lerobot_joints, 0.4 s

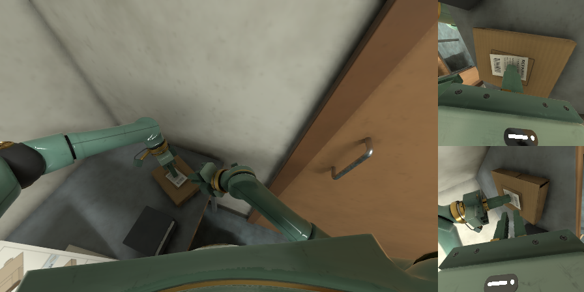R joints 7 12 -43 112 43 -63 -81, 365 63 907, 39 71 -59, -43 -43 -80, 12. L joints 69 31 -97 77 121 -83 8, 419 146 851, -32 -23 -92, 78 49 -40, 0. Torso joints 405. Base. Head -5 54. Camera 117 -6 1433, 59 -5 -81, -9 -100 0
{"right_j1.pos": 7.3, "right_j2.pos": 12.1, "right_j3.pos": -43.2, "right_j4.pos": 112.3, "right_j5.pos": 43.3, "right_j6.pos": -62.8, "right_j7.pos": -81.0, "right_grip.pos": 11, "left_j1.pos": 69.3, "left_j2.pos": 31.3, "left_j3.pos": -96.8, "left_j4.pos": 77.2, "left_j5.pos": 121.2, "left_j6.pos": -83.0, "left_j7.pos": 7.6, "left_grip.pos": 0, "t1.pos": 405.3, "forward.pos": 0.0, "left.pos": 0.0, "turn_left.pos": 0.0, "pan.pos": -5.2, "tilt.pos": 53.8}

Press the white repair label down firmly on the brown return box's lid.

{"right_j1.pos": 7.1, "right_j2.pos": -2.4, "right_j3.pos": -46.0, "right_j4.pos": 103.4, "right_j5.pos": 23.9, "right_j6.pos": -79.9, "right_j7.pos": -66.5, "right_grip.pos": 15, "left_j1.pos": 67.5, "left_j2.pos": 30.6, "left_j3.pos": -94.6, "left_j4.pos": 71.3, "left_j5.pos": 128.4, "left_j6.pos": -86.2, "left_j7.pos": 1.4, "left_grip.pos": 0, "t1.pos": 404.5, "forward.pos": 0.0, "left.pos": 0.0, "turn_left.pos": 0.0, "pan.pos": -5.2, "tilt.pos": 53.8}
